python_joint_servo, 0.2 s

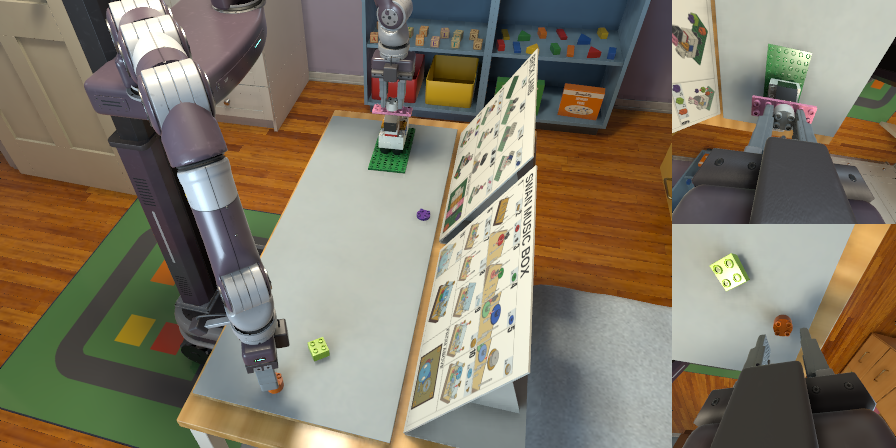R joints 49 81 -4 72 -1 31 -75, 383 -564 70, 0 -1 -100, 44 -90 1, 45. L joints -6 41 23 95 0 21 -81, 448 145 170, -1 1 -100, -100 -4 1, 30. Torso joints 810. Base. Camera 674 -967 873, -24 67 -70, 96 28 -6
right.servo_j([0.858, 1.408, -0.072, 1.255, -0.013, 0.539, -1.302])
right.gripper.move(0.045)
left.servo_j([-0.110, 0.723, 0.400, 1.661, -0.007, 0.367, -1.415])
left.gripper.move(0.030)
torso.move(0.810)
base.move(0.000, 0.000, 0.000)

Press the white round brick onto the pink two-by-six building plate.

left.servo_j([-0.106, 0.721, 0.402, 1.664, -0.007, 0.363, -1.419])
left.gripper.move(0.000)
